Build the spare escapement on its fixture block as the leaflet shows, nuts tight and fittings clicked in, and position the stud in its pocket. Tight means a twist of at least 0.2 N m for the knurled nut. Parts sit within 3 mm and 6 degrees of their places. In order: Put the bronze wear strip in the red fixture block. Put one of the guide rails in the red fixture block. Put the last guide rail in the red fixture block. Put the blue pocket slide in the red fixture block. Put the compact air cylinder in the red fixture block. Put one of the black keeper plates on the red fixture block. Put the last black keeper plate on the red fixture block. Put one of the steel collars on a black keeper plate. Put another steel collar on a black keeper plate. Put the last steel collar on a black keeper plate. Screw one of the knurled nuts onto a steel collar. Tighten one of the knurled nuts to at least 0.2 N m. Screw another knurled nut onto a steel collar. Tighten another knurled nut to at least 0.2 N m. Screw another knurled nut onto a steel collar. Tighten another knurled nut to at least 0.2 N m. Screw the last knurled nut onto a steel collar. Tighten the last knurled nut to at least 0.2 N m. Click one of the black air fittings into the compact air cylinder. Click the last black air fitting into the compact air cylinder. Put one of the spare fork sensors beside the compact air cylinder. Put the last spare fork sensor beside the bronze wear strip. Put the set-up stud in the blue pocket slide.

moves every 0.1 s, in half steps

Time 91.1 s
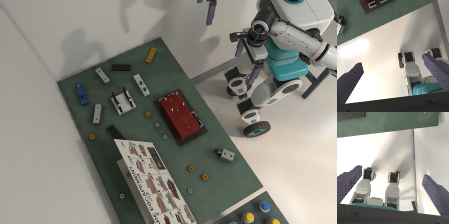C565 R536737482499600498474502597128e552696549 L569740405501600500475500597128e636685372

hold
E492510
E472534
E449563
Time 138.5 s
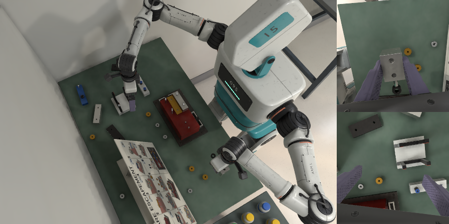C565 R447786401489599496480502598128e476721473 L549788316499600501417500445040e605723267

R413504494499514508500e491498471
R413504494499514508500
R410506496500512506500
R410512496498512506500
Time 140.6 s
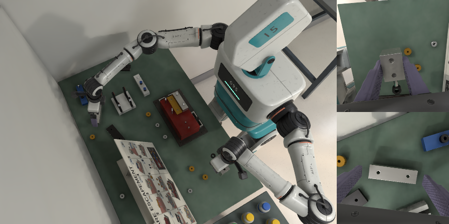C565 R404818395480598499501501600128e471739441 L549788316499600501417500445040e605723267

R500540500
R500524500
hold
hold
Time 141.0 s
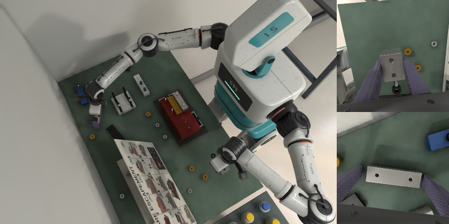C565 R404823394480598499501501600128e471742440 L549788316499600501417500445040e605723267

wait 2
R499500502500500500460
R500500500500500500460
R500500500500500500460
hold
R500500500500500500460
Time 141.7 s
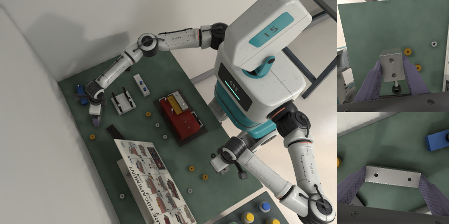C565 R404823395480598499501501600104e471742440 L549788316499600501417500445040e605723267

R500500500500500500490
R500500500500500500490
R500500500500500500490
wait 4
R502480501
R506456502
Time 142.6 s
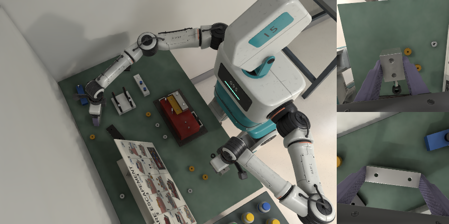C565 R404822395480598499500501600104e471741441 L549788316499600501417500445040e605723267

R506430502
R509416503
R510410501
R513414498e504454512
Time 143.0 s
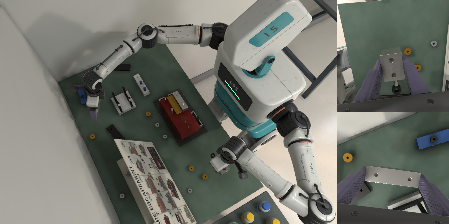C565 R406802395480598499500501600104e471733446 L549788316499600501417500445040e605723267

R528422499501496498500
R546432502500492500500
R565452502500488500500
R580470503501484498500
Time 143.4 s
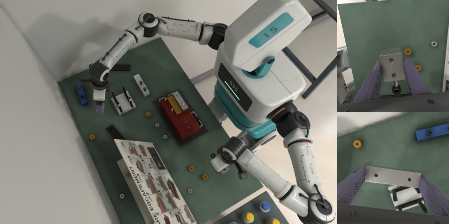C565 R418790396479598498493501600104e472725454 L549788316499600501417500445040e605723267

R586482503499484497500e511482557
R588488504499484497500
R589488502501484498500
R587488499501482498500
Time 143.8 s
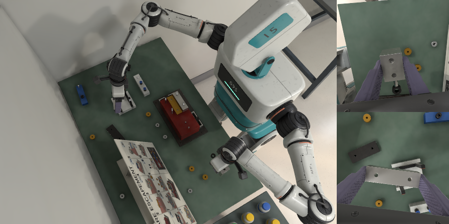C565 R436787396480598495481501598104e474722466 L549788316499600501417500445040e605724267

R589488500501482498500
R591490501501482498500e511490529
R589490500501484498500
R585488499499484497500
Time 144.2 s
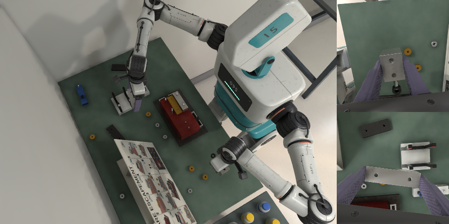C565 R456784397481598493468501595104e477720473 L549788316499600501417500445040e605723267

R585488499499484497500
R587488499501484498500
R591492501501484498500
R592496499501486498500e504484499
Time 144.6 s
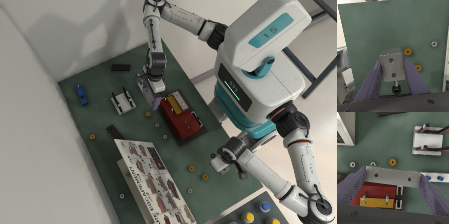C565 R475782397482598490457501590104e478719475 L549788316499600501417500445040e605724267

R589500500501490498500
R586504497501492498500
R573516496501492498500
R556528499499494497500
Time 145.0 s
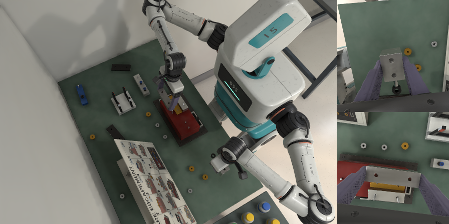C565 R492785397483598489451501587104e478716472 L549788316499600501417500445040e605724267

R530532498
R509528499
R503518499
hold
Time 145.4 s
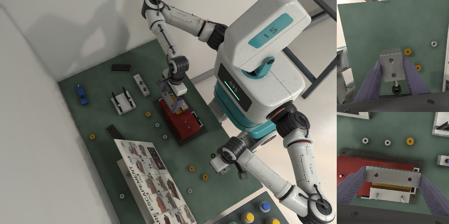C565 R494790397484598489451502587104e477719471 L549788316499600501417500445040e605724267

R500498500
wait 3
R499500502
R499502504502498501500
R499504504
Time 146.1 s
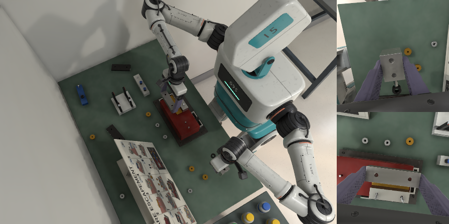C565 R494790397484598489451501587104e477719471 L549788316499600501417500445040e605724267

R499504504
R501504503
R501506503
R500506500
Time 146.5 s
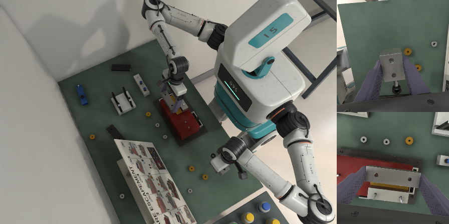C565 R494791398484598490450501587104e476720471 L549788316499600501417500445040e605724267

R500504500
R500506500
hold
R501502503
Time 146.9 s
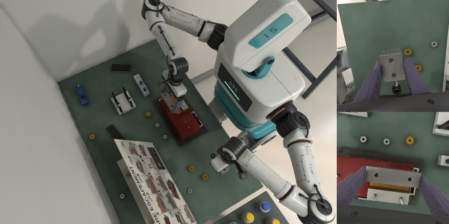C565 R494793398484598489450501587104e476720471 L549788316499600501417500445040e605724267

hold
hold
R500506500
R500510500
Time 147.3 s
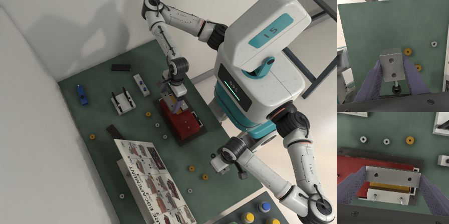C565 R494793398484598489450501587104e476721471 L549788316499600501417500445040e605724267

R500512500
R500514500e500500500
R502516501
R502516501
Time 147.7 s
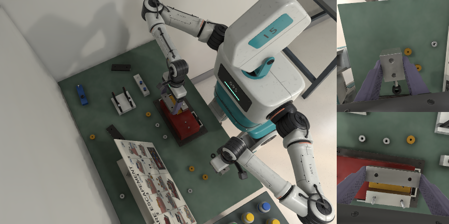C565 R494797398484598489450501587104e476721471 L549788316499600501417500445040e605724267

R502516501
R499522502
R499526502
R500518500
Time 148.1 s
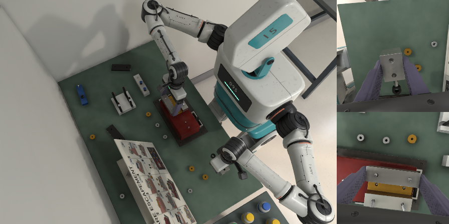C565 R494801398484598489450501587104e475723470 L549788316499600501417500445040e605724267

R502514501
R500514500
R500514500
R500512500
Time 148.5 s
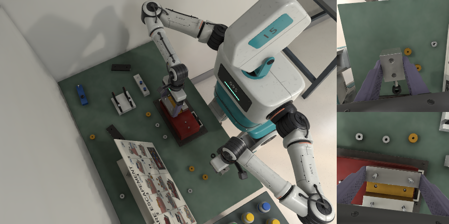C565 R494804398484598489450501587104e475725470 L549788316499600501417500445040e605724267

R500514500
R500516500
hold
hold
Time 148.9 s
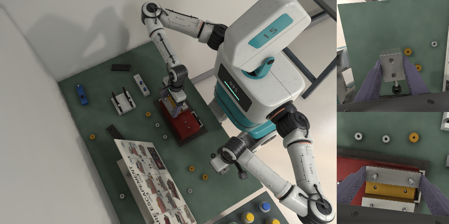C565 R494806397483598490451501587104e475726469 L549788316499600501417500445040e605724267

hold
R499502502500500500500
hold
hold
R500504500500500500524
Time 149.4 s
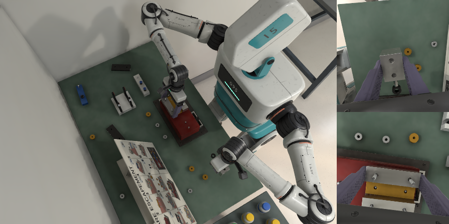C565 R494806397483598489450501587104e475726469 L549788316499600501417500445040e605724267

hold
hold
R500502500
hold
hold
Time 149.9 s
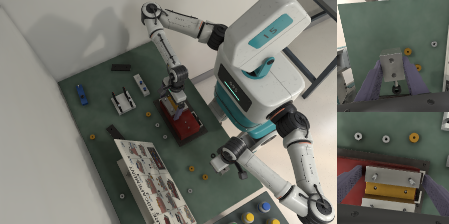C565 R494806397483598489450501587128e475726469 L549788316499600501417500445040e605724267

hold
hold
R502480501
R503456499
R501436498
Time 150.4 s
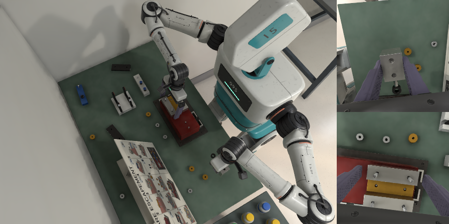C565 R494801397483598489450501587128e475724470 L549788316499600501417500445040e605724267

R496426501e512460508
R479426505500502500500
R459436513499502502500
R438464520499502504500
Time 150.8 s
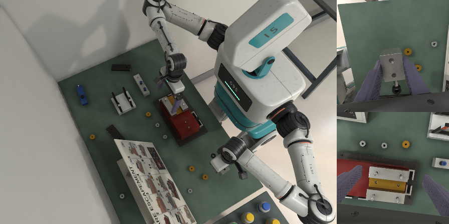C565 R490786399482598489451501587128e478718475 L549788316499600501417500445040e605724267

R424490524499502504500
R418504526498502506500
R420506527498502506500
R421506525498504506500
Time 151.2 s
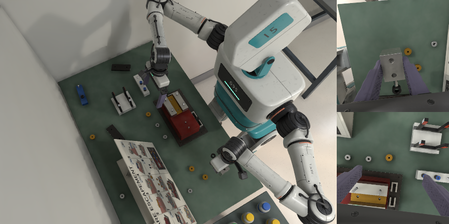C565 R473785404479597487452501588128e481722484 L549788316499600501417500445040e605724267

R419506524498504506500
R418506526498502506500e513510524
R416504527498502506500
R417504525498502506500
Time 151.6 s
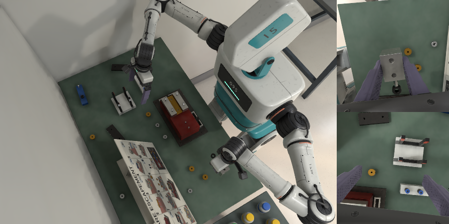C565 R454786410476596486454501589128e484725489 L549788316499600501417500445040e605724267

R417508524498502506500
R417510525497502508500
R417510525497504508500
R418508528498504506500
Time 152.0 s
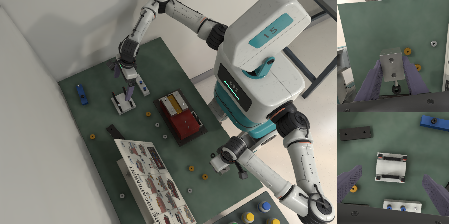C565 R436788415472595485455501589128e484728490 L549788316499600501417500445040e605724267

R417506525498502506500e496500494
R419506524498502506500
R421506525498502506500
R419506524497502508500
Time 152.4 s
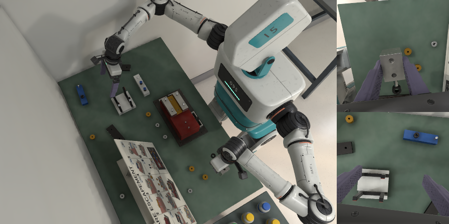C565 R417790421469594484456501590128e482729488 L549788316499600501417500445040e605724267

R415508523497504508500
R416510521498504506500
R422516517498502506500
R426528510
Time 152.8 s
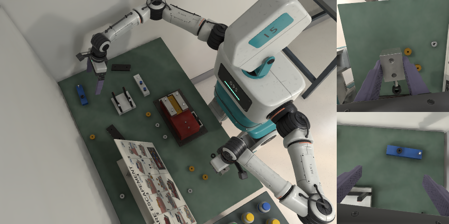C565 R399793426466592483458501591128e479730482 L549788316499600501417500445040e605724267

R429542502498500506500e478512454
R436556494
R443562493501502504500
R452560491
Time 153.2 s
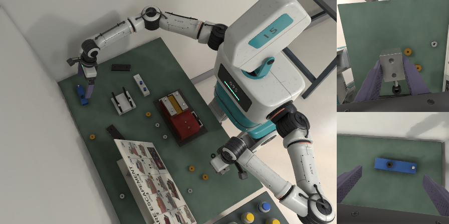C565 R385804426464592482458501591128e474735470 L549788316499600501417500445040e605724267

R458554492
R469540493
R480526495499500502500
R491512497
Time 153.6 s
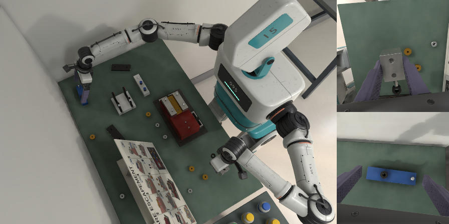C565 R378813425463591482458501591128e471741460 L549788316499600501417500445040e605724267

R496504499499500502500
hold
hold
R502508501
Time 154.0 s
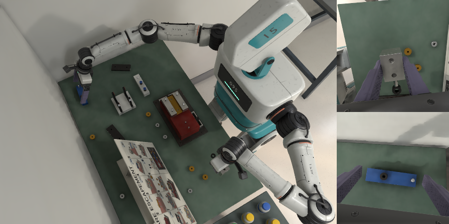C565 R378814424462591482458501591128e471742460 L549788316499600501417500445040e605724267

R502518501
R503524499
R501524498
R502526501
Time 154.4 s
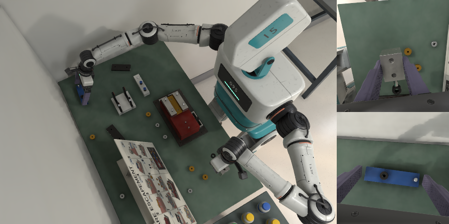C565 R378819424462591482458501591128e472744459 L549788316499600501417500445040e605724267

R502522501
R500514500
hold
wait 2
R500500500500500500460
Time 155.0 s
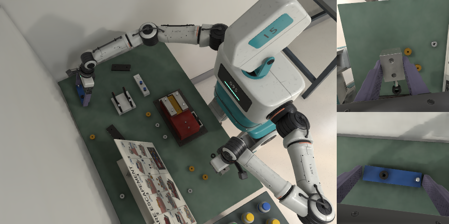C565 R378822424462591482458501591128e472746459 L549788316499600501417500445040e605724267

R500502500500500500460
R500504500500500500460
R500502500
R500500500500500500490
R500500500500500500490
R500500500500500500490
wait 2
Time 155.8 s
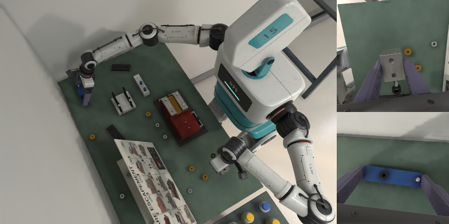C565 R378822424462591482459501591119e472746459 L549788316499600501417500445040e605724267

hold
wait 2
R504480501
R507456505
R511432506e502458530
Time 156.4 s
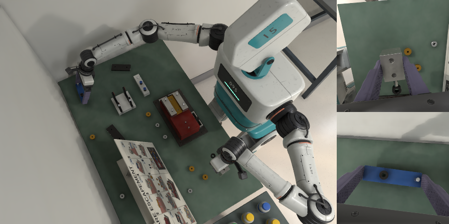C565 R379816425462591482459500591119e472743461 L549788316499600501417500445040e605724267

R517418506500498500500
R525414502500492500500
R533420497498484499500
R543438492498474499500
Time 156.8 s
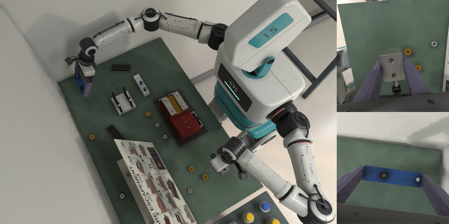C565 R385798425464591479451501587119e474734471 L549788316499600501417500445040e605724267

R552456491500466500500
R555472488501462498500
R554478485499462497500
R554482485500462500500e513492530
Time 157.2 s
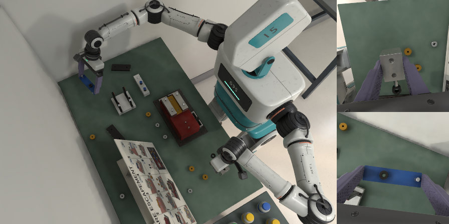C565 R396793423471591470428501570119e478733480 L549788316499600501417500445040e605724267

R553482487500462500500
R553482487498462499500
R553484487499464497500
R553484487501464498500
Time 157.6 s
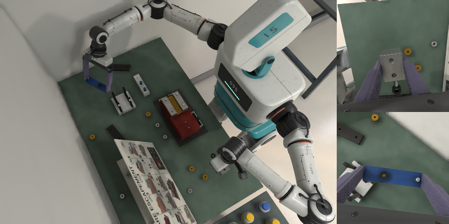C565 R408789420482591463411501547119e481732486 L549788316499600501417500445040e605723267

R553482489500462500500
R553482489500462500500
R553482489500464500500
R552482487500464500500
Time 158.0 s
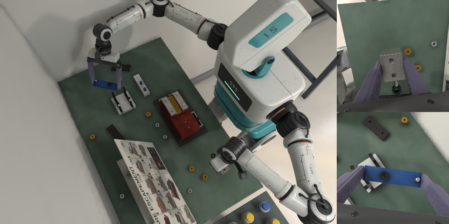C565 R419785417492591459402500519119e483732489 L549788316499600501417500445040e605723267

R553482489501464498500
R553482489501464498500e503492503
R551484488500464500500
R552486487498462499500
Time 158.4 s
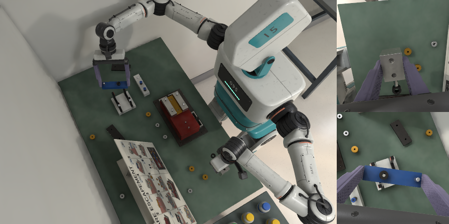C565 R430782414504591459400501491119e483731490 L549788316499600501417500445040e605723267

R549488488499462497500
R547490487500464500500
R546494485500464500500
R546496485500464500500
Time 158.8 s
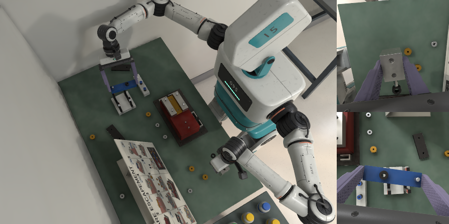C565 R440780411516591462407501463119e483731489 L549788316499600501417500445040e605723267

R542498483500466500500
R525498490500478500500
R510498497
hold
hold
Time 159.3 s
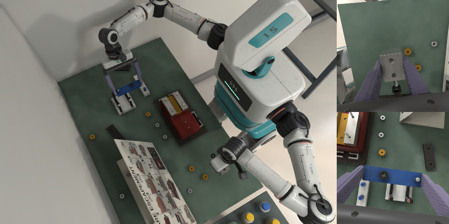C565 R444780409521591464413501451119e482731488 L549788316499600501417500445040e605723267

R517498493500484500500e499492496
R536498487500468500500
R543498486500464500500
R545498486501464498500
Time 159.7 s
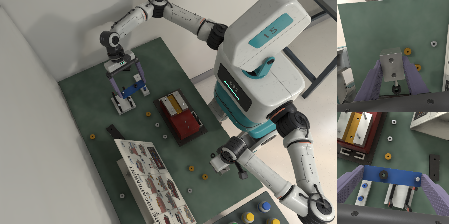C565 R451780406527591469424501435119e481730485 L549788316499600501417500445040e605724267

R543498486501464498500
R543498486500462500500
R543498488500462500500
R541496487498464499500
